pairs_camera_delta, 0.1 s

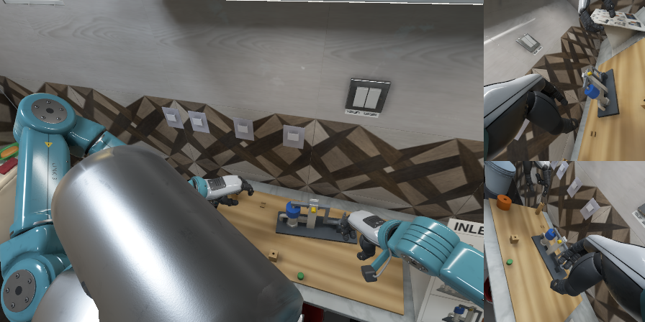R 261 193 645, 9 67 73, -25 -70 67, 34, tips 15 22 124, 24 72 126, 6 71 125. L 1 103 793, 41 40 82, -82 55 15, 20, tips 15 -23 124, 15 -72 126, 7 -43 74. Base. Camera 848, -9 -67 -73

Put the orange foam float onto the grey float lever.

R: position x=-4 y=-1 z=-1 rotation rx=+0.0 ry=+0.2 rz=-0.2 grip=+1 thumb thumb_x=+0 thumb_y=+0 thumb_z=+0 middle middle_x=+0 middle_y=+0 middle_z=+0 | L: position x=-4 y=+0 z=+0 rotation rx=+0.0 ry=+0.2 rz=-0.2 grip=+1 thumb thumb_x=+0 thumb_y=+0 thumb_z=+0 index index_x=+0 index_y=+0 index_z=+0 middle middle_x=+0 middle_y=+0 middle_z=+0 | base forward=-13 left=+42 turn_left=+0.0
